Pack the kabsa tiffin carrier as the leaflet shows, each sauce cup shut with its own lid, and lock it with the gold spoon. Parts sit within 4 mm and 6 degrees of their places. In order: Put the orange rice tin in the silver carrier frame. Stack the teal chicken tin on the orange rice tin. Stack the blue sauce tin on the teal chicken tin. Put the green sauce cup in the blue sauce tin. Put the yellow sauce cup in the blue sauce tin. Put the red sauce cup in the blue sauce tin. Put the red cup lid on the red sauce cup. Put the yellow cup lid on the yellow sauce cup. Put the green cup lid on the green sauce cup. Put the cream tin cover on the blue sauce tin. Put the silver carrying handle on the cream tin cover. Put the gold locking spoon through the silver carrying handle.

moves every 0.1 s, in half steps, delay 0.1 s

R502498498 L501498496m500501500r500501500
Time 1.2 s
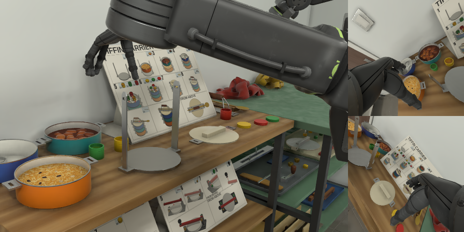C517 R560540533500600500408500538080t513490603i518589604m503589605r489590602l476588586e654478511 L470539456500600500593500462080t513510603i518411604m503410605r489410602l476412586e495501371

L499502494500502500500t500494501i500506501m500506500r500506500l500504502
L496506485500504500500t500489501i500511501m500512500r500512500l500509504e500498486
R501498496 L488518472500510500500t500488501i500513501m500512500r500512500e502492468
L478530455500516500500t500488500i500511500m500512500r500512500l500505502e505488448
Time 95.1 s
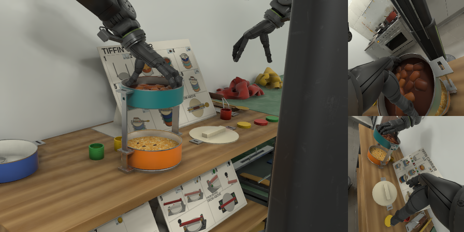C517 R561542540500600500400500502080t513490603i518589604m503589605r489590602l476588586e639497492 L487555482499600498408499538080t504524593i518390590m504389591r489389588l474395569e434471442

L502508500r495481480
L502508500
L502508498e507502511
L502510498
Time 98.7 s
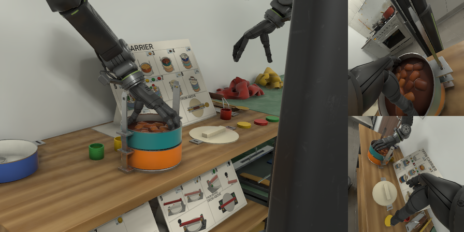C517 R561542540500600500400500502080t513490603i518589604m503589605r489590602l476588586e639497492 L487580482499600498407499538080t504523593i518390591m504389591r489389587l474395569e442486447

hold
Li504488487r496482480
Lt510526471
Lr496482481
Lt510526471
Li502488489
hold
Lt510526471r495482482
hold
L500506498
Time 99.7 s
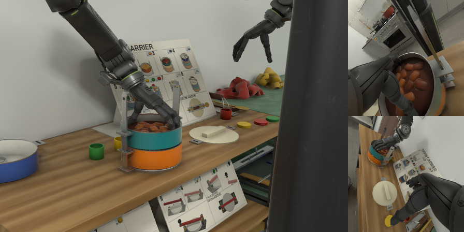C517 R561542540500600500400500502080t513490603i518589604m503589605r489590602l476588586e639497492 L487580483499600499407500538080t504524593i519390589m504389591r490389588l474395569e442486447

L500508498i501488489
L500510498t510526471r494482482
hold
hold
Lr494482481
L500510498i500488489
Lt510526471
hold
Lr494482480
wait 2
Lt510526471
L500508498r494482480
L500506498
L502504498
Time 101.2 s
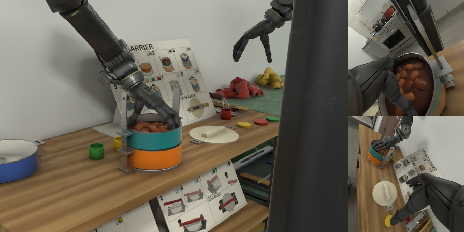C517 R561542539500600500400500502080t513490603i518589604m503589605r489590602l476588586e639497492 L487580483499600499408500538080t504524593i518390589m504389591r489389588l474395569e442486447

L502502500
L502500500t510526471
hold
L500500498
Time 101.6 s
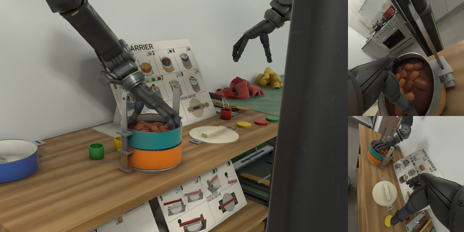C517 R561542540500600500400500502080t513490603i518589604m503589605r489590602l476588586e639497492 L487580483499600499408500538080t504524593i518390589m504389591r489389588l474395569e442486447

Li501488490r495481480
hold
hold
L502500498t510526471r496481479
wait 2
L504500499i502488488
L504502499
L502504498t510526471
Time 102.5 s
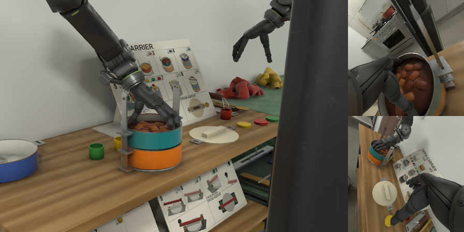C517 R561542540500600500400500502080t513490603i518589604m503589605r489590602l476588586e639497492 L487580483499600498408500538080t504524593i517390590m504389591r489389588l474395569e442486447

Lr496481479
L500506498r496481479
Li502488488
L500508498t510526471
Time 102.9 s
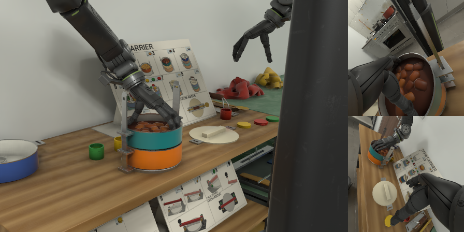C517 R561542540500600500400500502080t513490603i518589604m503589605r489590602l476588586e639497492 L487580483499600499407500538080t504524593i518390590m504389591r489389588l474395569e442486447

hold
L500510498r496481479
hold
Lt510526471
Li501487489
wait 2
L500508498t510526471r496481478
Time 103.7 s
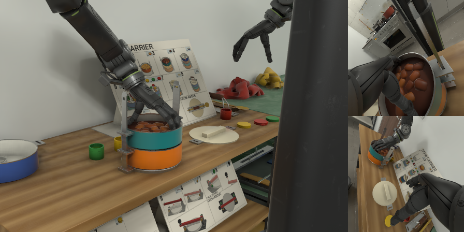C517 R561542539500600500400500502080t513490603i518589604m503589605r489590602l476588586e639497492 L487580483499600499407500538080t504524593i518390590m504389591r490389588l474395569e442486447

L500506498
L500504498
L500502498t510526471
L500500498
Lt510526471i502487487m499500499r495481479
